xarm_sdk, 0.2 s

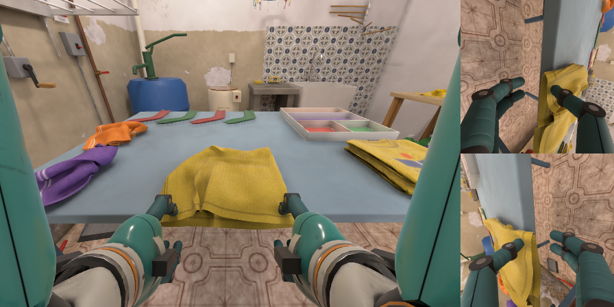R 390 -97 -7, 78 0 -62, -62 0 -78, 41, tips 0 -30 145, 12 28 147, -12 28 146. L 389 104 -10, 78 0 -62, 62 0 78, 41, tips 0 30 145, 12 -28 147, -12 -28 147. Base. Head 0 29. Camera 199 0 248, 88 0 -48, 0 -100 0
right.set_servo_cartesian([390.1, -96.7, -7.4, -128.6, -0.1, -89.9])
right.set_gripper_position(277)
right.move_thumb(0.0, -30.1, 145.3)
right.move_index(11.5, 28.0, 146.6)
right.move_middle(-11.5, 28.2, 146.4)
left.set_servo_cartesian([389.3, 104.1, -9.5, 128.4, -0.2, 90.2])
left.set_gripper_position(277)
left.move_thumb(0.0, 30.2, 145.2)
left.move_index(11.5, -27.8, 146.9)
left.move_middle(-11.5, -28.1, 146.8)
base.move(0.0, 0.0, 0.0)
head.move(-0.1, 28.6)

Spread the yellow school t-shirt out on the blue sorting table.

right.set_servo_cartesian([394.1, -95.7, -3.4, -128.6, -0.1, -89.9])
right.set_gripper_position(231)
right.move_thumb(0.0, -24.1, 144.3)
right.move_index(11.5, 24.0, 145.6)
right.move_middle(-11.5, 24.2, 145.4)
left.set_servo_cartesian([393.3, 103.0, -4.5, 128.4, -0.2, 89.7])
left.set_gripper_position(217)
left.move_thumb(0.0, 26.2, 145.2)
left.move_index(11.5, -21.8, 146.9)
left.move_middle(-11.5, -23.1, 146.8)
base.move(0.1, -0.1, 0.0)
